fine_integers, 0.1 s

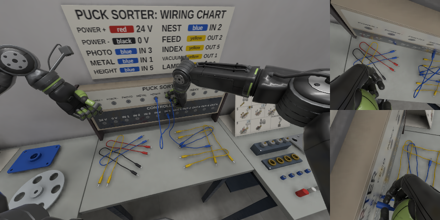R 583 110 255, 25 72 -65, 33 -70 -64, 1, tips 16 35 106, 18 56 109, 7 45 62, -10 43 56, -22 42 51. L 350 299 332, -4 -87 -49, -37 -44 82, 13, tips 17 -27 107, 17 -67 108, 6 -43 74, -10 -40 66, -22 -39 60. Base. Head 13 40. Camera 104 21 598, 75 17 -64, 23 -97 0
58305,10989,25455,-23100,-2691,-4611,78,1615,3480,10641,1843,5597,10887,660,4519,6228,-1013,4343,5561,-2184,4158,5090,35026,29945,33160,20413,-4244,1873,1315,1679,-2706,10678,1742,-6696,10762,612,-4347,7405,-982,-4043,6613,-2159,-3910,5958,0,0,0,2276,6983

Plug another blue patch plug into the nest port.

59201,11385,25768,-23138,-2439,-4681,0,2051,5275,9546,2257,3796,9585,664,4444,6295,-1025,4368,5520,-2117,4080,5136,35069,29984,33135,20418,-4238,1864,1304,1682,-2697,10681,1667,-6659,10774,608,-4349,7417,-985,-4046,6548,-2139,-3911,5965,2,2,0,2268,6983
